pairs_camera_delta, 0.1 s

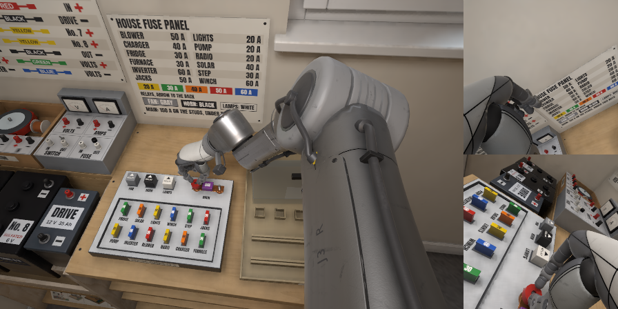R -102 72 779, 3 67 75, -96 -18 20, 1, tips 17 39 132, 17 65 134, 7 48 68, -11 46 60. L -244 -268 359, 3 65 76, -2 76 -65, 104, tips 9 10 133, 25 -112 135, 7 -113 135, -11 -113 131. Base. Camera 711, -3 -65 -76

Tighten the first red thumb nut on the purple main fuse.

R: position x=+1 y=+0 z=+1 rotation rx=+0.1 ry=+3.5 rz=+4.1 grip=-1 thumb thumb_x=+0 thumb_y=+1 thumb_z=+0 index index_x=+0 index_y=-3 index_z=-1 middle middle_x=+0 middle_y=+0 middle_z=+0 ring ring_x=+0 ring_y=-1 ring_z=+1 | L: position x=+0 y=+0 z=+0 | base forward=+0 left=+0 turn_left=+0.0
